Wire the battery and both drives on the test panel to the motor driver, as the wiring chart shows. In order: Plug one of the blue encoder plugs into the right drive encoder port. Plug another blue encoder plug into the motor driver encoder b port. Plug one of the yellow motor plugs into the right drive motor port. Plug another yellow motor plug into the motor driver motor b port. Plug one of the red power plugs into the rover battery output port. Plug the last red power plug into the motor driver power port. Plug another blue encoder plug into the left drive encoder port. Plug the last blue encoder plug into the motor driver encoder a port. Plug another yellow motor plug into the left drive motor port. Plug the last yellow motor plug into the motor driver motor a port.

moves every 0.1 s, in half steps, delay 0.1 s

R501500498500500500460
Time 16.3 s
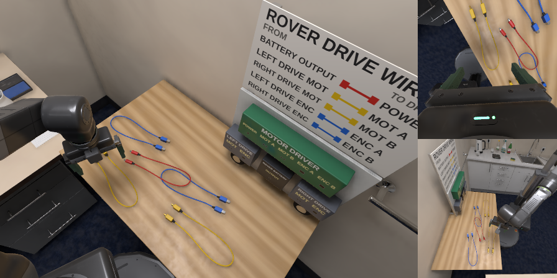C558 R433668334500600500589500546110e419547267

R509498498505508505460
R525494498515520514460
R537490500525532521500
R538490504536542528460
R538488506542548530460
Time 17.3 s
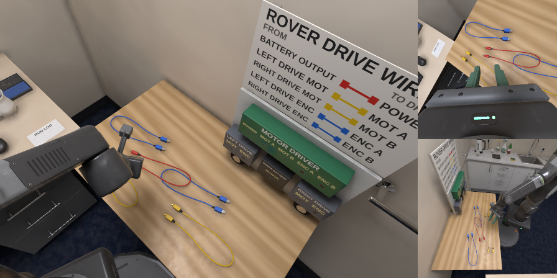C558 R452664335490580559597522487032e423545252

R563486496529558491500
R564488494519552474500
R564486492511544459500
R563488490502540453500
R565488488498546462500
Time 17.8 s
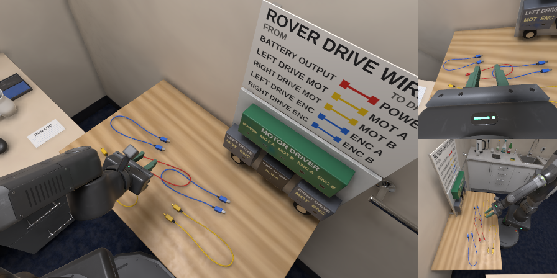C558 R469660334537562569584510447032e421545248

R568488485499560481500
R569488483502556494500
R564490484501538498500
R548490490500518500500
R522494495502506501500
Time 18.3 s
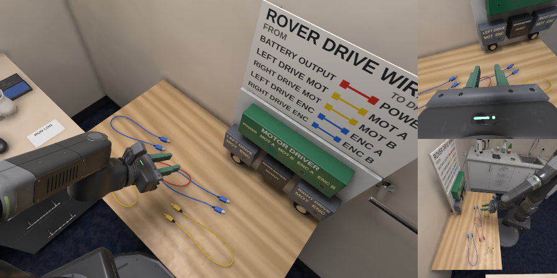C558 R488657330569556545555500417032e425545256

hold
hold
hold
hold
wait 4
R517522490499512504496
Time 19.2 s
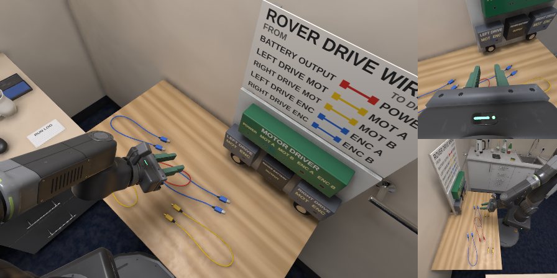C558 R489657330570556545554500416032e425545256

R538546481498528508500
R554564475499548512500
R561574467500564516500
R562578463499570518500
R559580464499570520500
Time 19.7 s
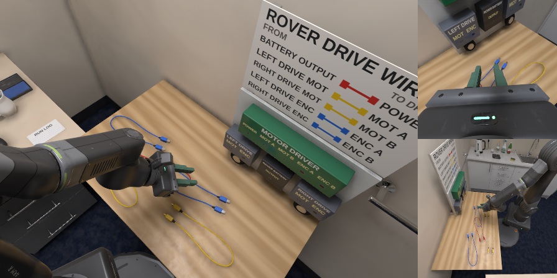C558 R503674323575566510510504401028e440552278

R553582464499572520500
R547582465499568518500
R539578471500554515500
R529568477499536510500
R519548484500518506500
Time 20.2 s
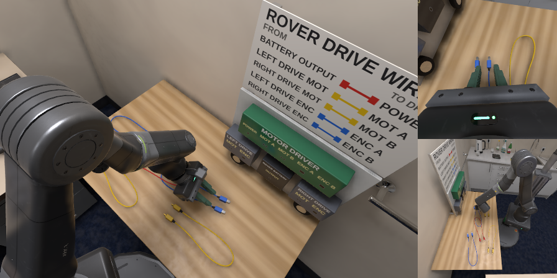C558 R515694315560576474459501409028e458564292

R510530492
R503514497500500500500
hold
hold
hold
R503512497
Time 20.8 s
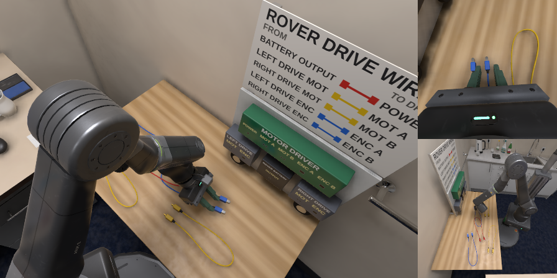C558 R517700314557577471454500411028e465569296

R507524496
R512534495
R512534493
R508524494
R503512497
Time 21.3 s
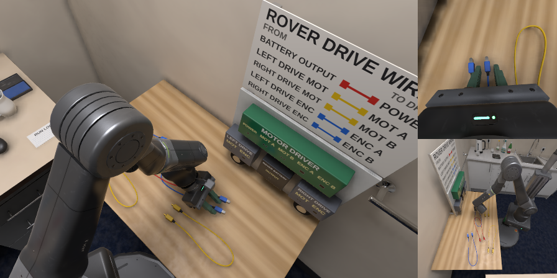C558 R520707313557577471455500411028e469574300

R501504498
hold
hold
R499498498501500498471
hold
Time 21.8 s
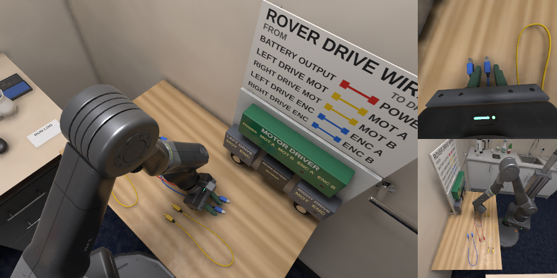C558 R520709313557577471455500411028e470575300

R498500499500500500500
hold
hold
hold
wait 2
R496488501
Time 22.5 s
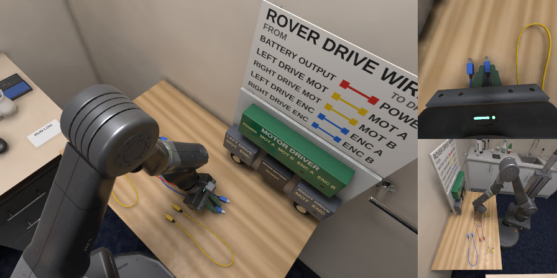C558 R520709313557577471455500411013e470575301

R491474502
R491450502496496499500
R499434498488492499500
R526436482469482494500
R555448465449470490500
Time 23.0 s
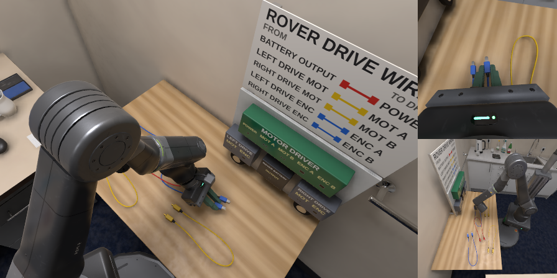C558 R521696311561572467461491408013e464569296

R572464457441464488500
R574476456439462488500
R576482456437462487500
R575484458437464487500
R575484460439462488500
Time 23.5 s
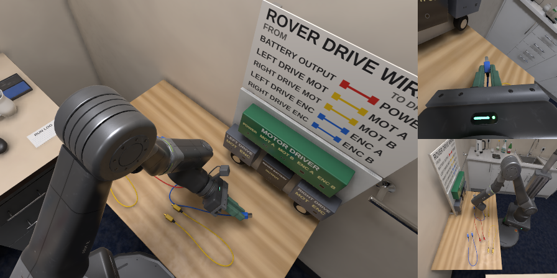C558 R540690301579546458487447416013e470574298

R572484461439462488500
R572486461439462488500
R574486464439462488500
R575488468439462488500
R576490473439462488500
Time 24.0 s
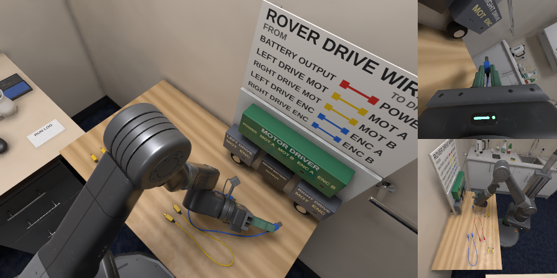C558 R560686291595516472502410456013e482583299

R577490481441462488500
R576490493447466490500
R567494512465478493500
R553498525483490495500
R535500526494496498500
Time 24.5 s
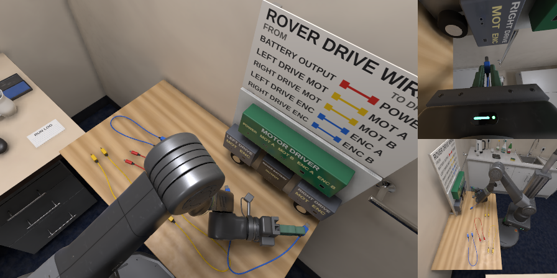C558 R580683290600500495500400499013e495592292

R518500517
R506500510
hold
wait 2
R499498502
R498498506500498500500
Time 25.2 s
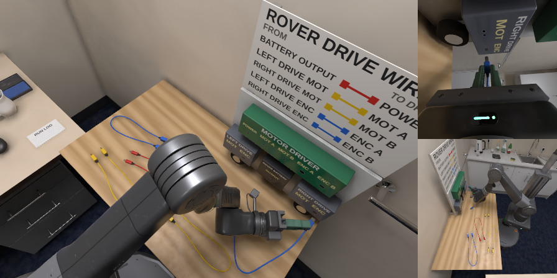C558 R584684294600500496500400500013e496594293

R497498510
R497498510
R499498510
R500498508500498500500
R502498509
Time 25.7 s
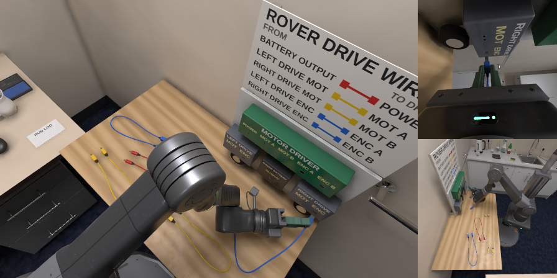C558 R584683296600500497500400500013e496594294

R504498507
R504498507
R504498507
R506498508
R506498508
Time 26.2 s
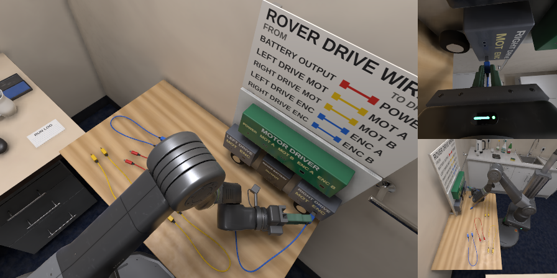C558 R586683298600500497500400500013e496595295

R510498511
R513498514
R516498517
R499500502500500500500
R500498500500498500500
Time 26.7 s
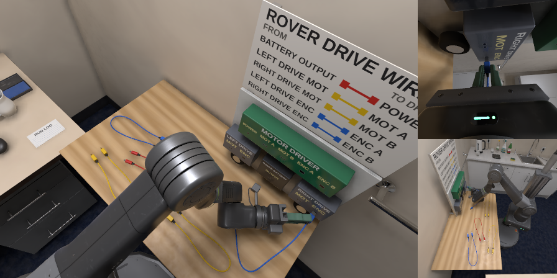C558 R586683298600500496500400500013e496595295

R502498501
hold
R501496502
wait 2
R501496498500498500500
R499496489
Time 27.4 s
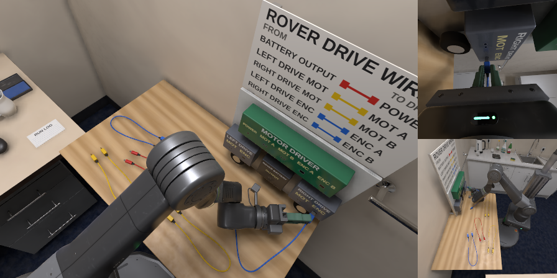C558 R586684298600500496500400500013e496595295

R496496482
R495496480
R495498486
hold
hold
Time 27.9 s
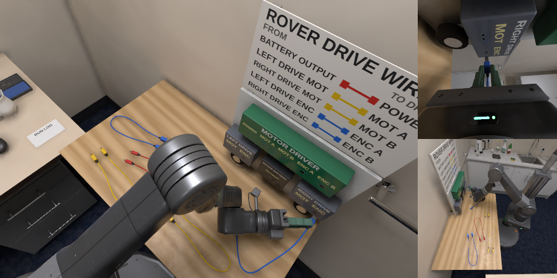C558 R585683295600500497500400500013e496594293

R498498499
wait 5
R499498498
hold
hold
hold
R498498501
R497498505
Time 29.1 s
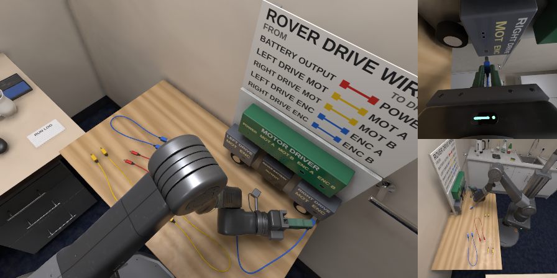C558 R585683294600500497500400500013e497594292

R495496509
R495496509501498498500
R497498510
R502500509
R504498507
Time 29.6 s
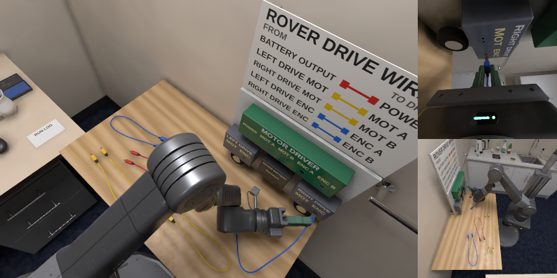C558 R585683297600500498500400500013e496594294

R506498508
R506498510
R506498510
R508496508
R508496508
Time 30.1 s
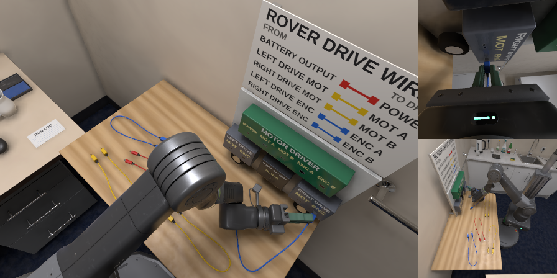C558 R587683299600500498500400500013e496595294

R510496509
R512496509
R513496512
R515496514
R517496515
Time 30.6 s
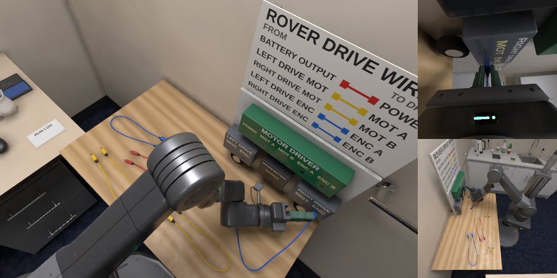C558 R588683300600500497500400500013e496596295

R517496515
R500498500500500500500
R501498498500498500500
hold
hold
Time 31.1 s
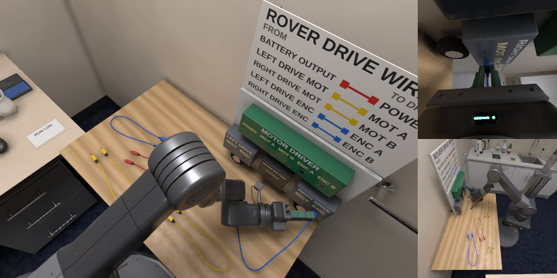C558 R588683300600500497500400500013e496596295

hold
hold
R501498498500498500500
R499498496
hold
R497498495
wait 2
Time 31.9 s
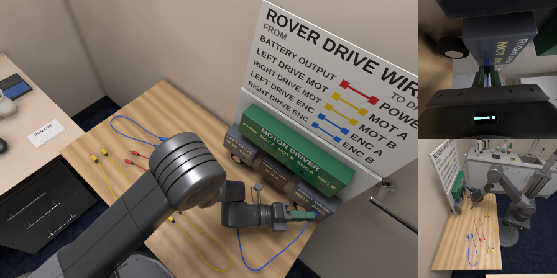C558 R588683300600500498500400500013e496595295

R498498499500500500500
hold
hold
hold
R499498498500500500517
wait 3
R498498499
hold
R494498500
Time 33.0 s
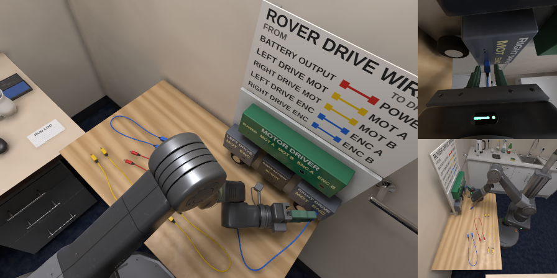C558 R588683300600500498500400500030e496595294

R482498497
R464498495
R444500493503498503500
R434500493514492510500
R438502492536484522500
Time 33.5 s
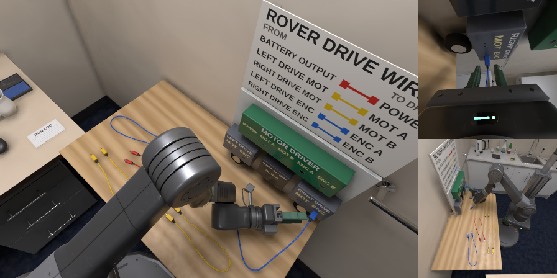C558 R579683299600502500502400498030e494593295

R446504494556480531500
R452504500562480537500
R456502509564482540500
R458498518563488542500
R457498522560492545503
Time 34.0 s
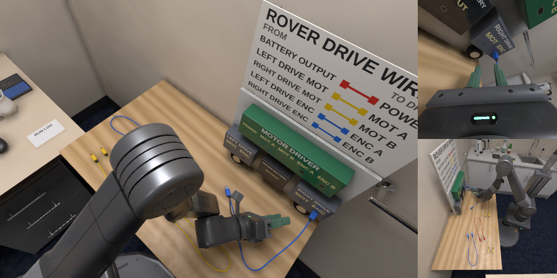C558 R566684299593527524536420452030e487580288

R455496523559496549500
R454496525556502552500
R453494527552506553500
R455494527547510556500
R455494527541514556500
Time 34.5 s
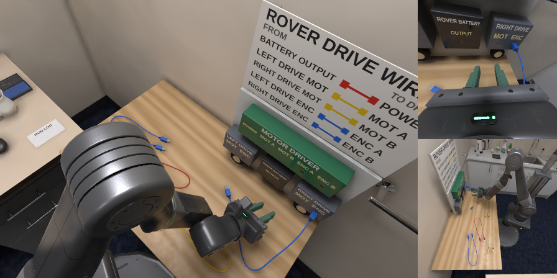C558 R554683306575550544560478423033e478569280

R453494527535520557500
R453494527525524554500
R456494524509524550500
R460498518483516541500
R461498514466512534500
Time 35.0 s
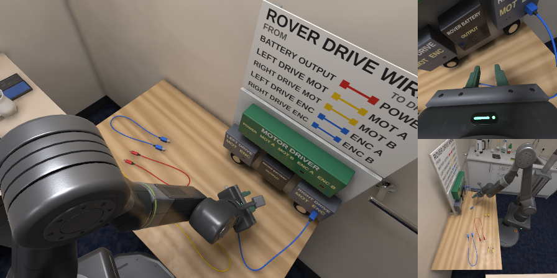C558 R542682313552576540541519411033e465560276

R461496514463516529500
R460496512469526525500
R459492516479538515500
R455488521486542507500
R450486526492530500500
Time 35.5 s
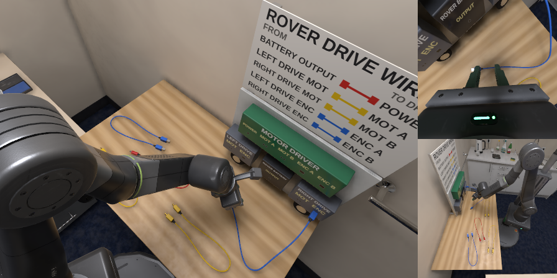C558 R531680317541591507513501401033e456558281

R451486528498514499500
R468492518500506500500
R488496507500502500500
hold
hold
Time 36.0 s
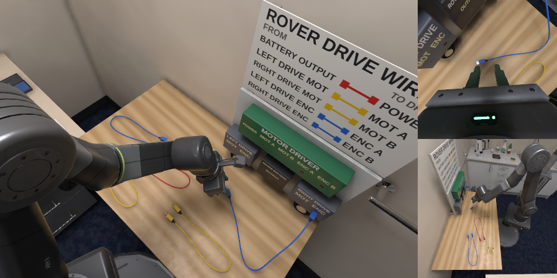C558 R524679321542591502506500400033e452557283

R505506495495490505497
R510514492489478510500
R511516490488468513500
R508514492488460515500
R506514493489454518500
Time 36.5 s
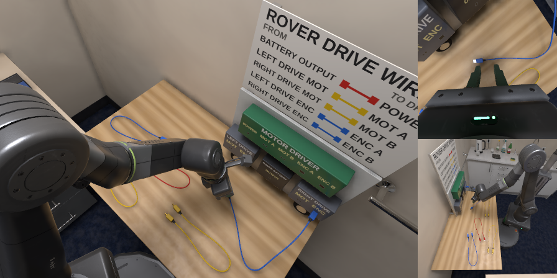C558 R527682320533594503528493404030e456559284

R506514493493452517500
R505514495498452516500
R505514495500452516500
R505514497504450516500
R504514499509450513500
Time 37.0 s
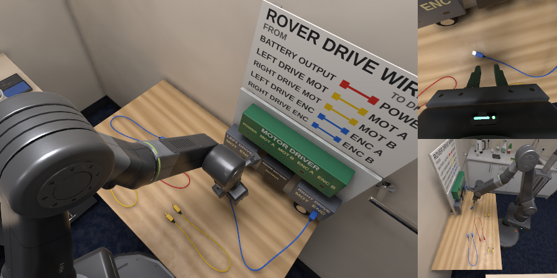C558 R529686319517598511565497424030e461561283

R504516501514448510500
R503516503519448507500
R503516503521448506500
R503514505524450502500
R500514506528450497500
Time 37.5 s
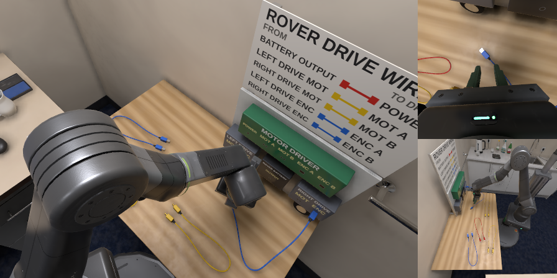C558 R530690319499595530592512463030e470564280

R500514506531450494500
R500514508534452488500
R499516510537456485500
R496520514535460485500
R496524515531466484500
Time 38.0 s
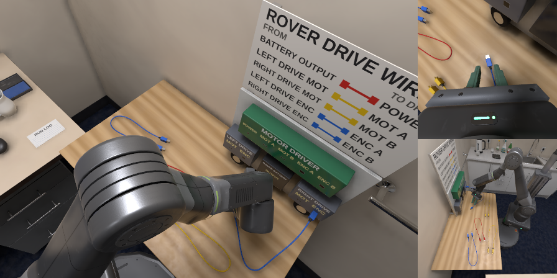C558 R530695322489583555599508509030e481570276

R496526514520480489500
R495522509
R496514507
hold
hold
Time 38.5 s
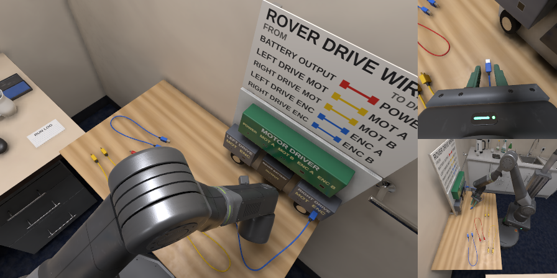C558 R530700325486576563598500522030e489576276

hold
R500512500
R501526502500498500500
R500534508
R497534512500498500500
R495526509
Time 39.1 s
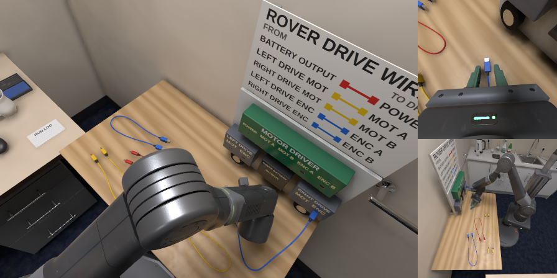C558 R530706326485576563597500523030e491579278

R497512505
R497504503
hold
hold
R498498499500500500470
hold
